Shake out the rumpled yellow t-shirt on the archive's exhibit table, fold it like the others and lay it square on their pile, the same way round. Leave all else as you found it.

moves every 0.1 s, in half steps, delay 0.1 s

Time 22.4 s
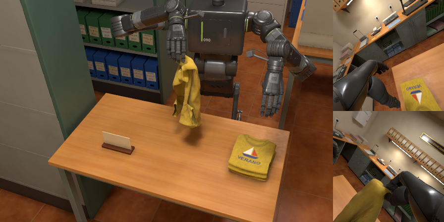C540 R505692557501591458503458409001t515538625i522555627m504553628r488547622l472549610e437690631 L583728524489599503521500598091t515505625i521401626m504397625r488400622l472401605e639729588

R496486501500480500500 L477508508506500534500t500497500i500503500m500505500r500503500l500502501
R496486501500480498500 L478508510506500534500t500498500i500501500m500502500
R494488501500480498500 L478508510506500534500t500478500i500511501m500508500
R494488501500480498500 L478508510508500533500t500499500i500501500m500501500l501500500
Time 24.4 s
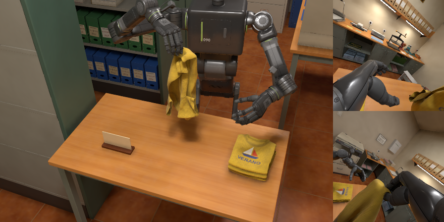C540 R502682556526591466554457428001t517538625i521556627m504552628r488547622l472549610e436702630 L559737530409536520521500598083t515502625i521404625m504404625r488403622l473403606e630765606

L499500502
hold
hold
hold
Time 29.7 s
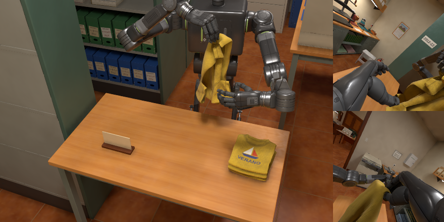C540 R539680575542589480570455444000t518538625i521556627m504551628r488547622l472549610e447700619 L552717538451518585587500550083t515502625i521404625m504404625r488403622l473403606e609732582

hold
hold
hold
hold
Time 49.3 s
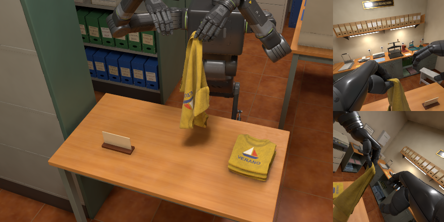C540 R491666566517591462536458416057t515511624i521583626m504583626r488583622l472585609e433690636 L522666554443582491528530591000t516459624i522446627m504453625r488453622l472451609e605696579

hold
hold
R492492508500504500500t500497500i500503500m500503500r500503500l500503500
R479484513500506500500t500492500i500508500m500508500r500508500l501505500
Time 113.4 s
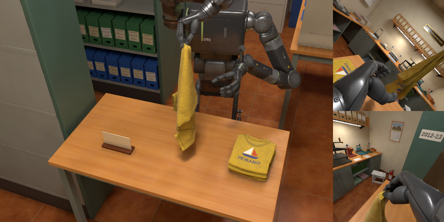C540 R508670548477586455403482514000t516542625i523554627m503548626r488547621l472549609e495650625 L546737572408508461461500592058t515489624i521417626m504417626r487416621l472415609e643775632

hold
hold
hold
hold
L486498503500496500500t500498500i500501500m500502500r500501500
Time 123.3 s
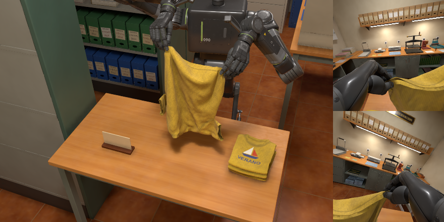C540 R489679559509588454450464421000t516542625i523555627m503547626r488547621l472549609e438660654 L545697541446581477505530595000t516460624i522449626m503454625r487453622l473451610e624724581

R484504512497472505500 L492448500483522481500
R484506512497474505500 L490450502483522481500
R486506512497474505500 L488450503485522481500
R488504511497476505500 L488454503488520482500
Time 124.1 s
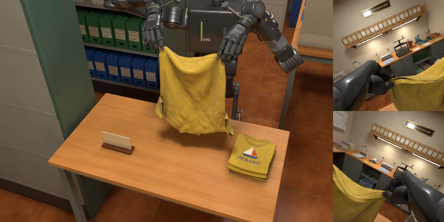C540 R485681562518588455477459412000t516542625i523555627m503547626r488547621l472549609e429670660 L542682541458587475535541585000t516460624i522449626m503454625r487453622l473451610e620711579

hold
hold
hold
hold
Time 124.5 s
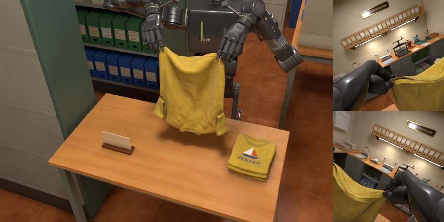C540 R484681562518588455478460411000t516542625i523555627m503547626r488547621l472549609e428670661 L541681540458587475536541584000t516460624i522449626m503454625r487453622l473451610e620710579

hold
hold
R507496502 L506498501
hold
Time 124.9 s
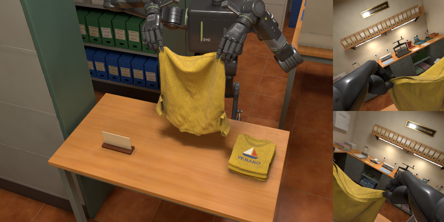C540 R484681562518588455478460411000t516542625i523555627m503547626r488547621l472549609e428670661 L541681541458587475536541584000t516460624i522449626m503454625r487453622l473451610e620710579

hold
hold
L503498503
hold
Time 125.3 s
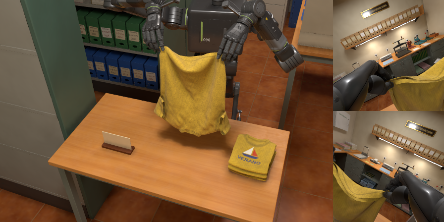C540 R485681562518588455478460411000t516542625i523555627m503547626r488547621l472549609e429670661 L542681540458587475536541584000t516460624i522449626m503454625r487453622l473451610e620710579

hold
hold
hold
hold
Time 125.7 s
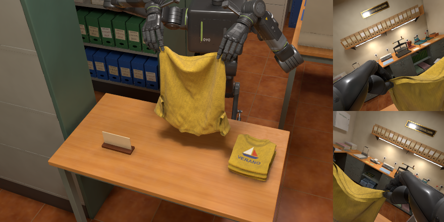C540 R485681562518588455478460411000t516542625i523555627m503547626r488547621l472549609e429670661 L542681540458587475536541584000t516460624i522449626m503454625r487453622l473451610e620710579

hold
hold
hold
hold
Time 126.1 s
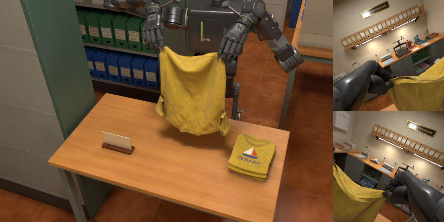C540 R485681562518588455478460411000t516542625i523555627m503547626r488547621l472549609e429670661 L542681540458587475536541584000t516460624i522449626m503454625r487453622l473451610e620710579

hold
hold
hold
hold
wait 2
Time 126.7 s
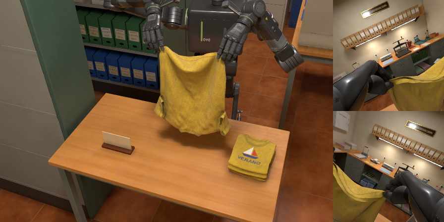C540 R485681562518588455478460411000t516542625i523555627m503547626r488547621l472549609e429670661 L542681540458587475536541584000t516460624i522449626m503454625r487453622l473451610e620710579

hold
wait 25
R501498504 L504498501
R499498504500502502500 L508498500
R495498505 L510498498
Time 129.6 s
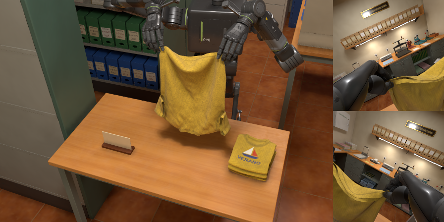C540 R485681562518588455478460411000t516542625i523555627m503547626r488547621l472549609e429670661 L542681540458587475536541584000t516460624i522449626m503454625r487453622l473451610e620710579

R496498507500504500500 L510498498
R494498508 L510498498
R494498508500504500500 L510498500
R493498506 L510498500
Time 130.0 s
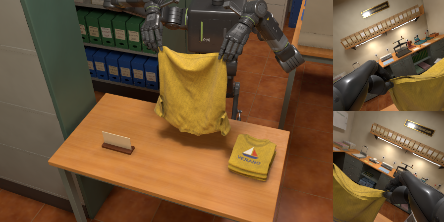C540 R484681562517588455476460412000t516542625i523555627m503547626r488547621l472549609e428670661 L543681540458587475536541584000t516460624i522449626m503454625r487453622l473451610e621711579

R495498505 L510498500
R495496505500502500500 L510496498
R494496508500504500500 L510496498
R494496508498504500500 L510498498
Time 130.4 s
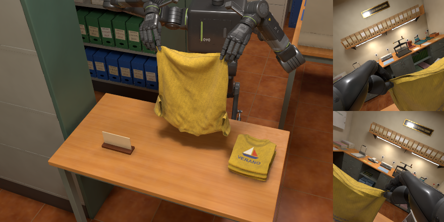C540 R482681563517588455474460412000t516542625i523555627m503547626r488547621l472549609e428671662 L545681539458587475536541584000t516460624i522449626m503454625r487453622l473451610e622711579

R494498508499504502500 L510498500
R495498505500504502500 L510498500
R495498505 L508496500
R495498505500502500500e500496508 L510498498
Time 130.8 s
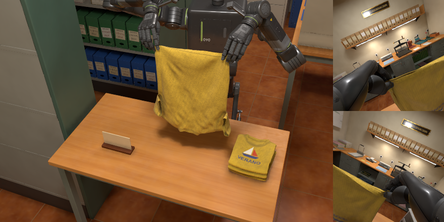C540 R480681564515588454472460413000t516542625i523555627m503547626r488547621l472549609e427671663 L546681538458587475536541584000t516460624i522449626m503454625r487453622l473451610e623711580

R494498508500504500500 L510498498
R496496507
hold
hold
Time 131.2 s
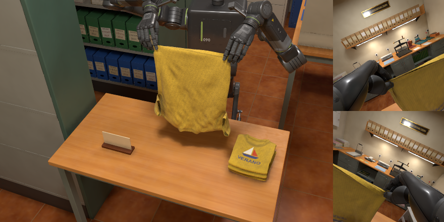C540 R479681565514588454470460414000t516542625i523555627m503547626r488547621l472549609e427671665 L547681538458587475536541584000t516460624i522449626m503454625r487453622l473451610e624711580

hold
hold
hold
hold
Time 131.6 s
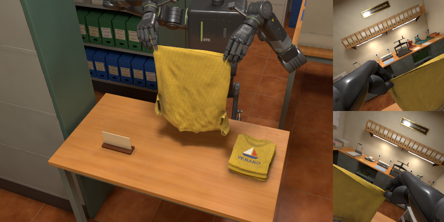C540 R479681565514588454470460414000t516542625i523555627m503547626r488547621l472549609e427671665 L547681537458587475536541584000t516460624i522449626m503454625r487453622l473451610e624711580

hold
hold
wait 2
R491468490501500506500 L489468490497504495500
R481434474498500511500 L473434474492508492500
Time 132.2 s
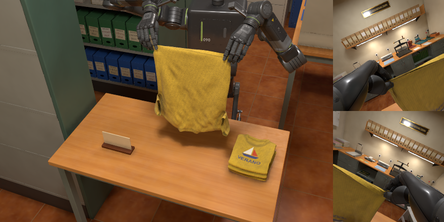C540 R478680564513588455470460413000t516542625i523555627m503547626r488547621l472549609e428670664 L547680537459588475537541584000t516460624i522449626m503454625r487453622l473451610e623710579

R466388436482504512500 L458386436478502501500
R460368411468508512500e538462460 L456368410468496514500
R470400429471506507500 L470400429473494515500
R492462477486502503500 L492464477487496507500
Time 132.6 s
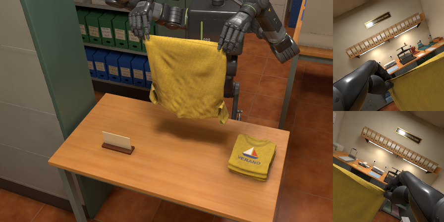C540 R471660551506583444471448420000t516542625i523555627m503547626r488547621l472549609e432665659 L539660524456582464536553577000t516460624i522449626m503454625r487453622l473451610e614698579

R522552548506498499500 L522552548505500497500e538542497
R544620605519496495500 L545620602518504489500e572584501
R554654629528494495500 L555656627525506486500e584602508
R539612593522496497500 L541614593520506489500e558572511
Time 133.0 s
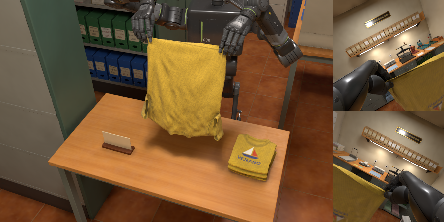C540 R477677565508586450472454416000t516542625i523555627m503547626r488547621l472549609e428670665 L545677537460586470538546580000t516460624i522449626m503454625r487453622l473451610e622708579

R517544537 L517544537509504494500
R486454460494502501500 L486452460495500503500
R462384402481504505500 L462382404484496510500
R449342374472506505500e548452443 L449340376475494516500
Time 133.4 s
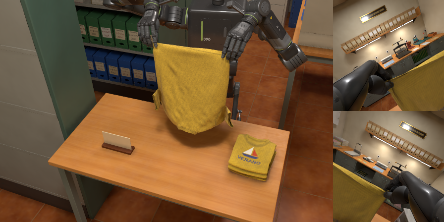C540 R476673562507586449472453417000t516542625i523555627m503547626r488547621l472549609e429668663 L544673534459586469538547579000t516460624i522449626m503454625r487453622l473451610e620706579

R461378407479504505500 L463378408481494513500
R485442464 L487444462
R518532539504498499500 L517532537503500497500
R542606597517496496500e462534546 L542608595514504490500
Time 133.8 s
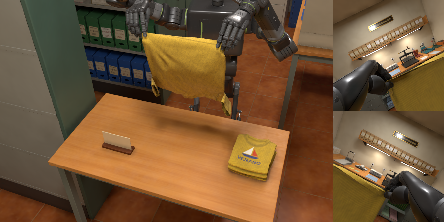C540 R471659549505581442471446421000t516542625i523555627m503547626r488547621l472549609e434663657 L538658522455581462534555576000t516460624i522449626m503454625r487453622l473451610e612695579

R553652627527494493500e454548558 L555656627523506486500
R543624603523496494500e467538543 L545626600519506487500
R523566552e484520520 L525566552512504491500
R502510500 L500510500
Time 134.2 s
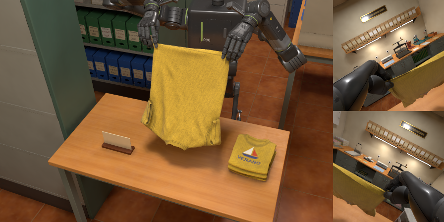C540 R479682570509588453472458414000t516542625i523555627m503547626r488547621l472549609e427671667 L547682542461588472540543581000t516460624i522449626m503454625r487453622l473451610e624712580

R488486468 L489488470
R488482468 L488482468
R494490483
L500494500
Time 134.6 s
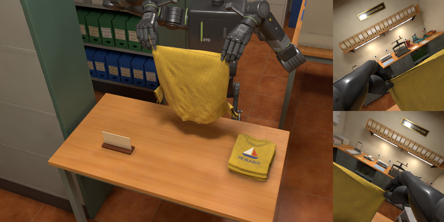C540 R477681565510589455472459413000t516542625i523555627m503547626r488547621l472549609e427670665 L545681538462589474541541581000t516460624i522449626m503454625r487453622l473451610e622710579

hold
hold
hold
hold
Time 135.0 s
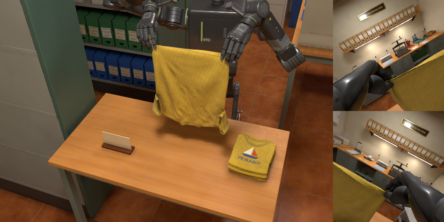C540 R477681566510589455472459413000t516542625i523555627m503547626r488547621l472549609e427670665 L545681538462589474541542581000t516460624i522449626m503454625r487453622l473451610e622710579

hold
hold
hold
hold
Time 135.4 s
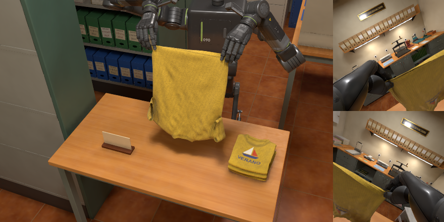C540 R477681565510589455472459413000t516542625i523555627m503547626r488547621l472549609e427670665 L545681538462589474541541581000t516460624i522449626m503454625r487453622l473451610e622710579

hold
hold
hold
hold
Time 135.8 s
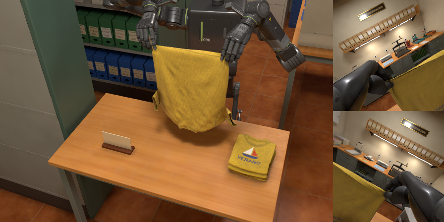C540 R477681565510589455472459413000t516542625i523555627m503547626r488547621l472549609e427670665 L545681538462589474541541581000t516460624i522449626m503454625r487453622l473451610e622710579

hold
hold
hold
hold
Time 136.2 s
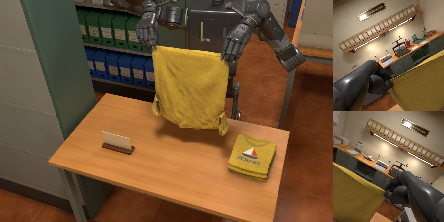C540 R477681565510589455472459413000t516542625i523555627m503547626r488547621l472549609e427670665 L545681538462589474541541581000t516460624i522449626m503454625r487453622l473451610e622710579

hold
hold
hold
hold
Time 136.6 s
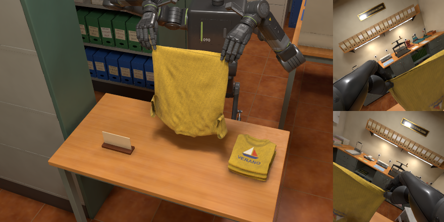C540 R477681565510589455472459413000t516542625i523555627m503547626r488547621l472549609e427670665 L545681538462589474541541581000t516460624i522449626m503454625r487453622l473451610e622710579

hold
hold
hold
hold
